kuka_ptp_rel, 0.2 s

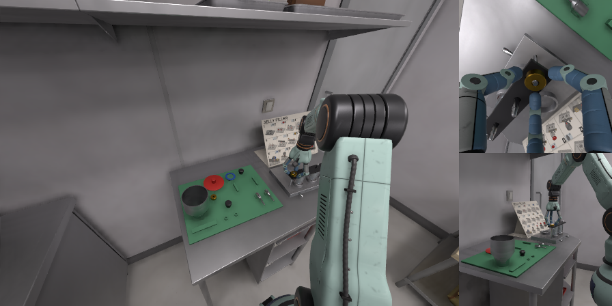R joints 46 26 91 7 58 -45, 366 -376 140, 0 0 -100, 100 -8 0, 40, tips 0 -28 146, 24 14 146, -24 14 146. Torso joints 280. Base. Camera 48 167 665, 70 -39 -60, -49 -87 0

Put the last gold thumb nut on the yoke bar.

GRIP(41.3)
SET_thumb({thumb_x 0.0, thumb_y 0.1, thumb_z 1.0})
SET_middle({middle_x -0.9, middle_y 0.5, middle_z 0.9})
